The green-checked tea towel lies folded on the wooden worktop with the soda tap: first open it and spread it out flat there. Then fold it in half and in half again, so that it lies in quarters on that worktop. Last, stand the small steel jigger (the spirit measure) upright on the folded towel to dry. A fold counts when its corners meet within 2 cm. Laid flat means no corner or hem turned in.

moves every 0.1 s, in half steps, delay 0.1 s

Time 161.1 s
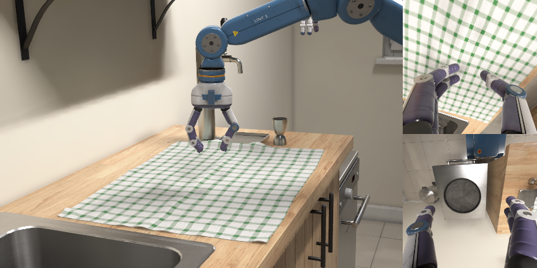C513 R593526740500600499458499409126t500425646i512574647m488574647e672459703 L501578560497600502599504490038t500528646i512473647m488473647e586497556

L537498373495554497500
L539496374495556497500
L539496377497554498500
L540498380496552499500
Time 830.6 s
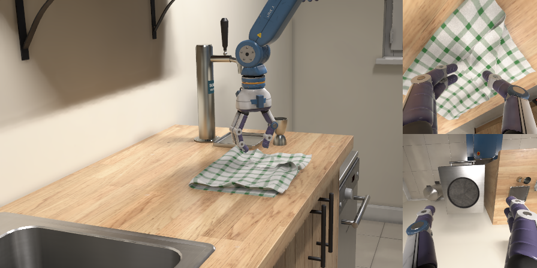C513 R593499740500600499458499409126t500425646i512574647m488574647e672431703 L529589601500600500593500536045t500532646i512470646m488470647e581467576

hold
L502502489t500494500i500506500m500506500
L496506488t500488500i500512500m500512500
L492510487t500488500i500512500m500512500
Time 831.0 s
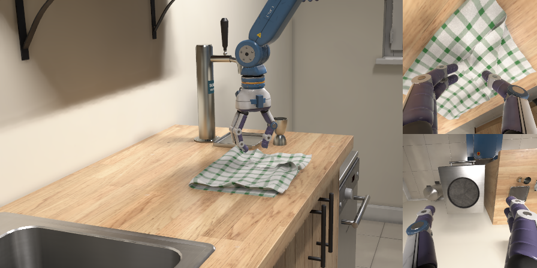C513 R593499740500600499458499409126t500425646i512574647m488574647e672431703 L528589601500600500593500536040t500529646i512472647m488472647e581467577

L491512489500500500500t500491500
L490512486t500494498i500505499m500505499
L490512486t500496500i500504500m500505500
L490512486500498500500t500493497i500505498m500506498
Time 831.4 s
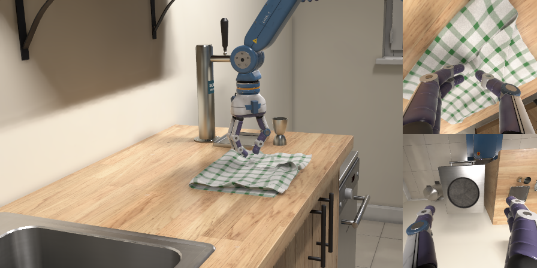C513 R593499740500600499458499409126t500425646i512574647m488574647e672431703 L525592599500600501593500536018t500518645i512483646m488482646e579471578

L492514487t500499501i500502500m500502500
L495512489t500494498i500505498m500505498
L498512489t500503501i500498501m500498501
L501510491t500496499i500503500m500503500
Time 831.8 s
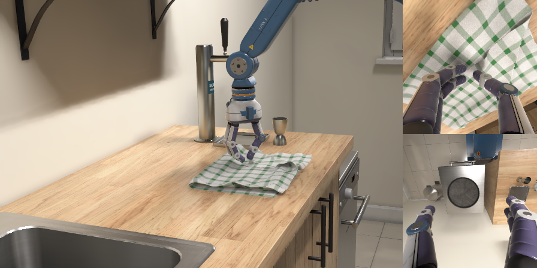C513 R593499740500600499458499409126t500425646i512574647m488574647e672431703 L522596598501600501593499536009t500513644i512487645m488487645e577474579

L504510493t500503501i500497501m500497501
L506510494t500498500i500501500m500502500
L504510493t500503502i500499501m500498501
L506508492t500502501
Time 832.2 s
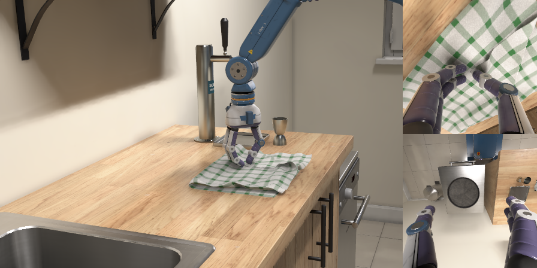C513 R593499740500600499458499409126t500425646i512574647m488574647e672431703 L522599598500600501593499536010t500513644i512486646m488487646e576476580

L506506492
L507502493m500499500
L507502493
Li500499500
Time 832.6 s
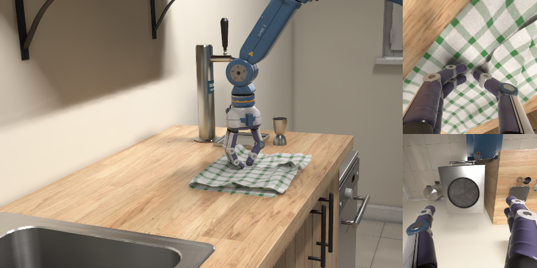C513 R594499740500600499458499409126t500425646i512574647m488574647e672431703 L522600598500600501593500536011t500514645i512486646m488486646e575478580

Lt500502501
L507502493499500497500m500498501
L506502492500500493500t500503501i500499501
L504504493502498489500i500499501
hold
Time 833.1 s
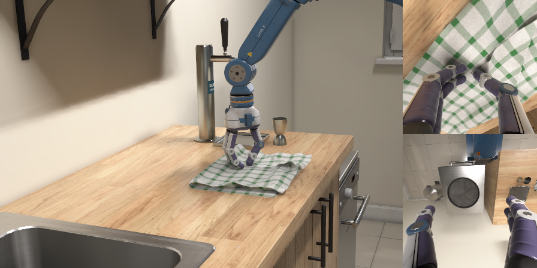C513 R594499740500600499458499409126t500425646i512574647m488574647e672431703 L522600598503600502593497536012t500515645i512486646m488486646e575478580

hold
Li500498501m500497501
L507504493
Lt500508500i500491501m500490501
L507504493t500521500i500478501m500478501
L509504494498500499500t500523500i500476501m500475501
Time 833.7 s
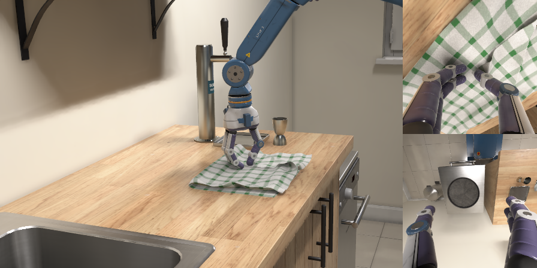C513 R594499740500600499458499409126t500425646i512574647m488574647e672431703 L522600598504600503593495536015t500517646i512485646m488486646e575479580

L509504494t500519499i500476500m500475500
L510504492t500505499i500481500m500480500
L510506492497500501500i500493501m500492501
L509506494t500489499i500509500m500508500
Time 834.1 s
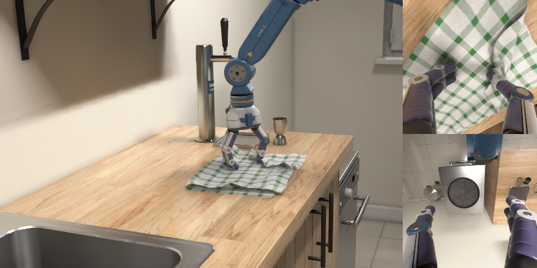C513 R594499740500600499458499409126t500425646i512574647m488574647e672431703 L523600599504600502593495536058t500540645i512464646m488464645e575478581

L509504494t500482497i500519498m500518498
L512504493t500475494i500525496m500524496
L513504495t500482495
L515500496500498500500t500492499i500511499m500511499
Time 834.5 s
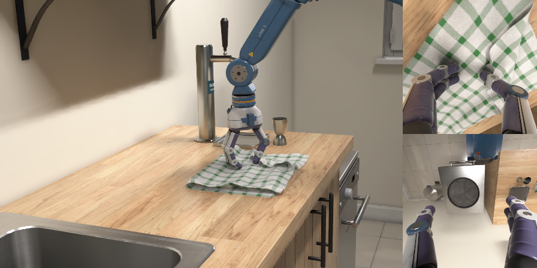C513 R593499740500600499458499409126t500425646i512574647m488574647e672431703 L524600599503600502593496535028t500522642i512477644m488477644e575478581

L515498496t500500502i500504501m500504501
L513496495t500504503i500500502m500500502
L512498493t500504503i500499502m500500502
Lt500504502m500499502
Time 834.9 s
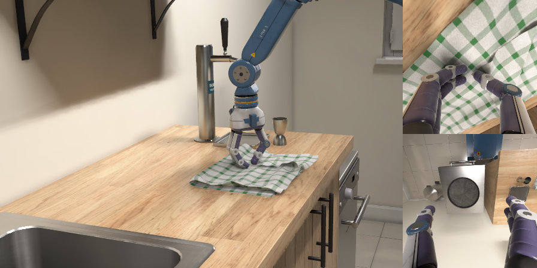C513 R593499740500600499458499409126t500425646i512574647m488574647e672431703 L525600600503600502593496536012t500515642i512487644m488486644e575477580

L507500493t500504502i500499502
hold
Li500498501m500499501
Lt500502501
Li500498501m500499501
L507496493t500503501i500496501m500496501
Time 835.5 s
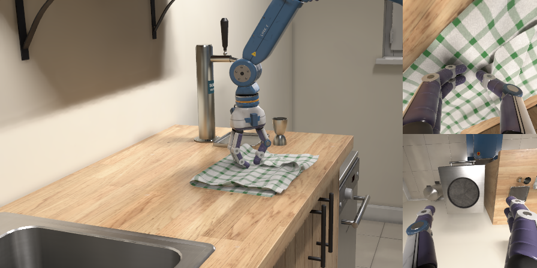C513 R594499740500600499458499409126t500425646i512574647m488574647e672431703 L525600600503600502593497536017t500520644i512486645m488485645e576477580

L507490493t500505501i500491502m500492502
L507484493497500501500t500507501i500489501m500490501
L509476494i500491501m500491501
L515470496498500503500
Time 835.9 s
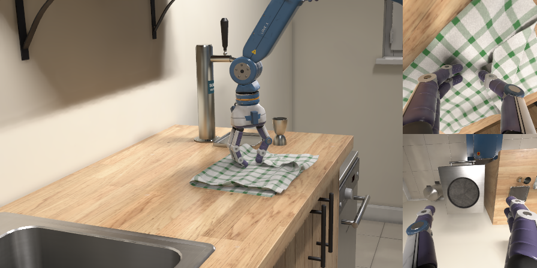C513 R593499740500600499458499409126t500425646i512574647m488574647e672431703 L526598600503600502593497536030t500525646i512478647m488478647e576475580

L518468498498498503500
L518472498497498505500i500499500m500499500
L515478496
L511486495
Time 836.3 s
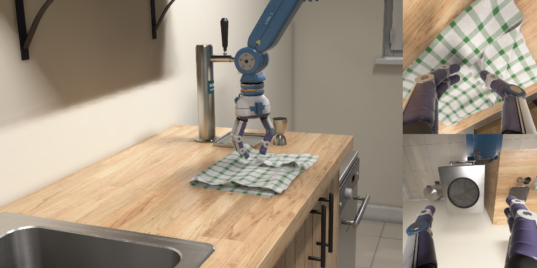C513 R593499740500600499458499409126t500425646i512574647m488574647e672431703 L528593601500600501593500536036t500527646i512475647m488474647e579470578

hold
hold
hold
L508498496499510502500t500502500i500498500m500498500
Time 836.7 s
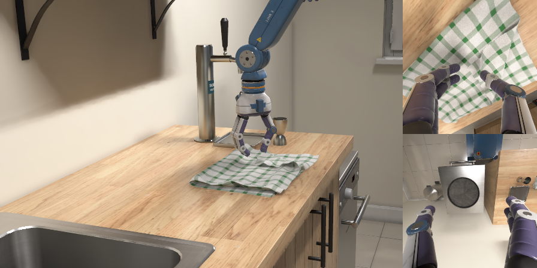C513 R593499740500600499458499409126t500425646i512574647m488574647e672431703 L529592601500600501593500536036t500527646i512474647m488474647e580469578

L509498501499520502500
L507498507497528501500
L508500510498532499500
L507500512500534500500
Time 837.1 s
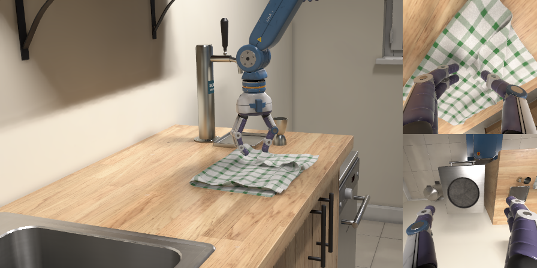C513 R593499740500600499458499409126t500425646i512574647m488574647e672431703 L529592603500600500598500521039t500529646i512473647m488472647e580469579

L507498512500536500500
L508498510499536502500
L508498510499536502500
L508500510500536500500
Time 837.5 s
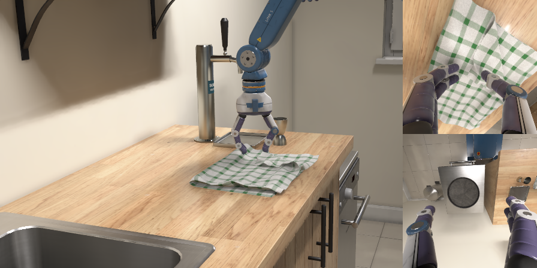C513 R593499740500600499458499409126t500425646i512574647m488574647e672431703 L529593607499600500600501494040t500529646i512472647m488472647e579468584

L507500512500536500500
L507500512500536500500
L508498510500534500500
L507498507499530502500
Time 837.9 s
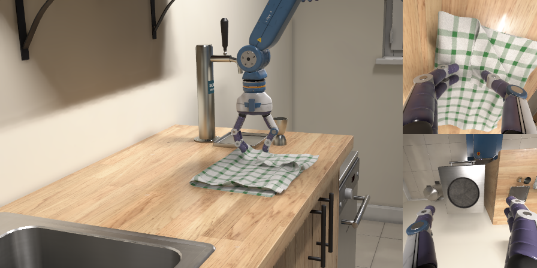C513 R593499740500600499458499409126t500425646i512574647m488574647e672431703 L530593611500600501595501468040t500529646i512472647m488472647e579468587

L508498506499524502500
L506498502
L505498496498504499500
hold
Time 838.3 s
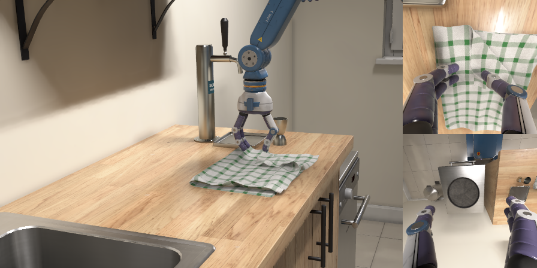C513 R593499740500600499458499409126t500425646i512574647m488574647e672431703 L530593613499600501589501455040t500529646i512472647m488472647e579468590

hold
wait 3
L503496492
hold
hold
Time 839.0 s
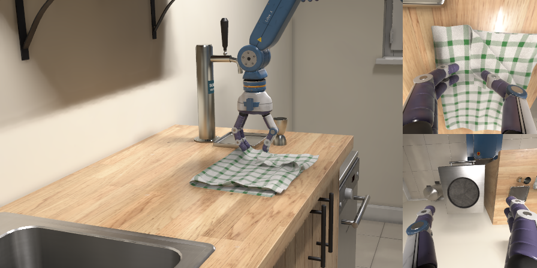C513 R593499740500600499458499409126t500425646i512574647m488574647e672431703 L530593613500600500589500454040t500529646i512472647m488472647e579468590

hold
L507498493507498497500t500494500i500506500m500506500
L511498491513496495500
L511498488517496492500i500506500
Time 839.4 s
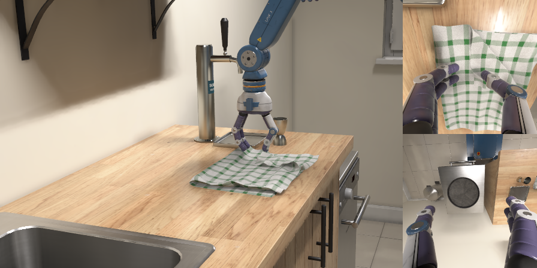C513 R593499740500600499458499409126t500425646i512574647m488574647e672431703 L531593612501600502589500455038t500528646i512473647m488473647e579468589

L512500486521496490500t500497499i500503499m500503499
L512502489519496489500t500492498i500506498m500506498
L511504491516496491500t500497499i500503499m500502499
L507508493508498496500t500495499i500504499m500504499
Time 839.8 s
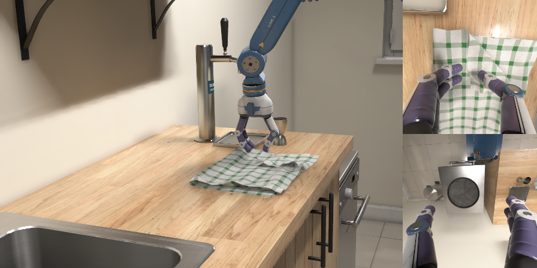C513 R593499740500600499458499409126t500425646i512574647m488574647e672431703 L532594612507598517590501457025t500521645i512480646m488479646e578471580

L506510492t500503501i500498501m500499501
L504512493
L504514493500498500500
L504512493
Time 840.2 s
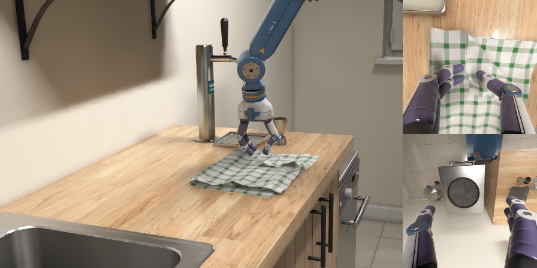C513 R593499740500600499458499409126t500425646i512574647m488574647e672431703 L533596612509597520591500458023t500520645i512481646m488480646e577473579

L504508493
hold
hold
hold
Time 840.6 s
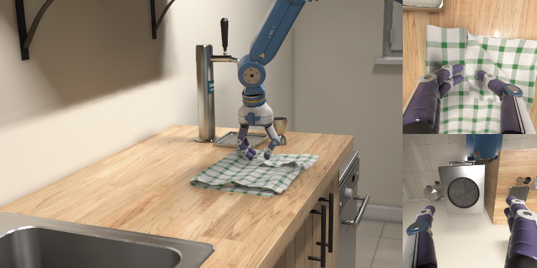C513 R593499740500600499458499409126t500425646i512574647m488574647e672431703 L533599612509597521591501458025t500521645i512480647m488480646e576475580

L506498492
L507498490
L507498490
hold
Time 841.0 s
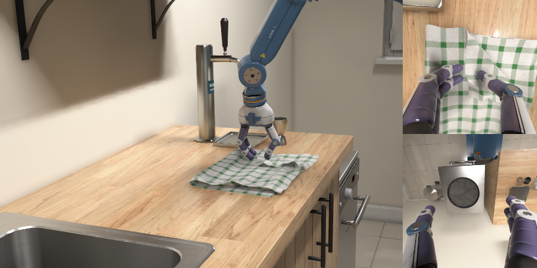C513 R593499740500600499458499409126t500425646i512574647m488574647e672431703 L533599611509597521591501458025t500522645i512480647m488480646e577475579

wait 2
L506496492t500495500i500505500m500505500
L508496491
L510496492i500505500
L510498492t500495500i500505500m500505500
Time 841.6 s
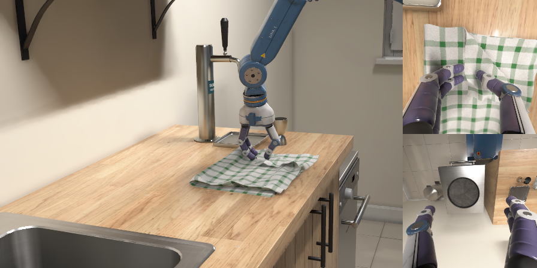C513 R593499740500600499458499409126t500425646i512574647m488574647e672431703 L534599611509597521591501458018t500518645i512483647m488483647e577475579

L511496491t500495500i500505500m500505500
L511496491i500505500m500505500
L511496491t500495500i500505500m500505500
L511496491t500495500i500505500m500505500
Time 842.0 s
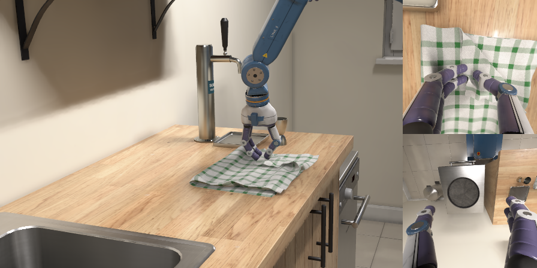C513 R593499740500600499458499409126t500425646i512574647m488574647e672431703 L535598611509597521591501458008t500513645i512488647m488488647e577474578

L511494491i500505500m500505500
Lt500495500i500505500m500505500
L507496493t500495500i500505500m500505500
Lt500495500i500506500m500506500
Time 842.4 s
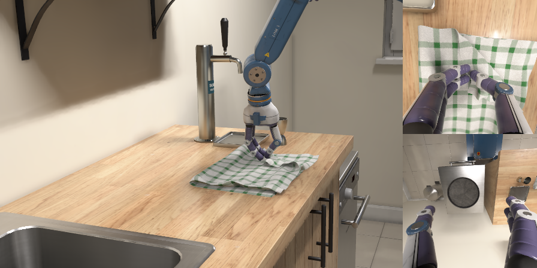C513 R593499740500600499458499409126t500425646i512574647m488574647e672431703 L536598610509597521591501458000t500508645i512494647m488493647e578473577

Lt500494500m500507499
Lt500493497i500505498m500507497
Lt500483492i500512494m500515493
Lt500475485i500518490m500522488
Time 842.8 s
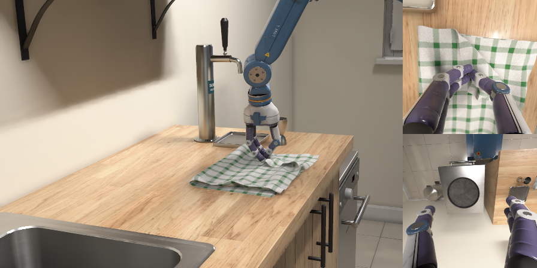C513 R593499740500600499458499409126t500425646i512574647m488574647e672431703 L536598610509597521591501458000t500507647i512497648m488493649e578473577

Lt500474485i500519490m500524488
Lt500475485
hold
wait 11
L506492492
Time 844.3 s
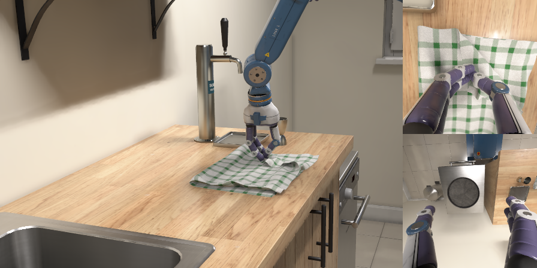C513 R593499740500600499458499409126t500425646i512574647m488574647e672431703 L536598610509597521591501458000t500504646i512501646m488494649e578473577

L507488493
L509484494497500501500
L513480495494498501500
L517478497488496504500
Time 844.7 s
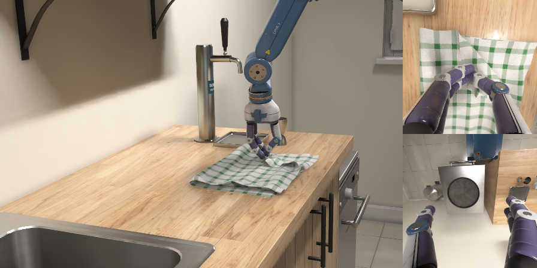C513 R593499740500600499458499409126t500425646i512574647m488574647e672431703 L537596610509598520591501458000t500504646i512501646m488494649e578472576

L518476498485496504500
L517478497487496505500
L514482497489496505500
L509490494492498502500
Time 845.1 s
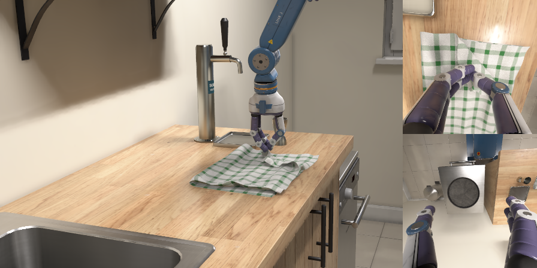C513 R593499740500600499458499409126t500425646i512574647m488574647e672431703 L539592611505599512592501460000t500504646i512501646m488494649e581467579

L506494492
hold
L506498492499498502500
hold
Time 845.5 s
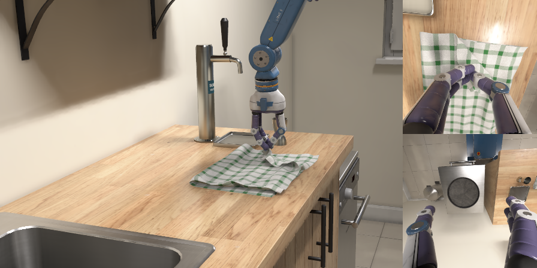C513 R593499740500600499458499409126t500425646i512574647m488574647e672431703 L540592611505599510592500461000t500504646i512501646m488494649e581465580

L506496492
hold
hold
hold
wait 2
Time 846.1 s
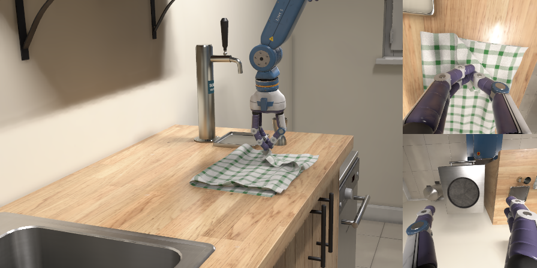C513 R593499740500600499458499409126t500425646i512574647m488574647e672431703 L540591611504599510592500461000t500503646i512501646m488494649e581465580

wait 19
L504498491497494501500t500477486i500516491m500522488
L499498490497486501500t500489492i500504496m500511493
L496498488494480501500t500512499i500489500m500490498
L495498487494476501500t500529500i500467501m500475498
L495496487493474500500t500529501i500471501m500474499
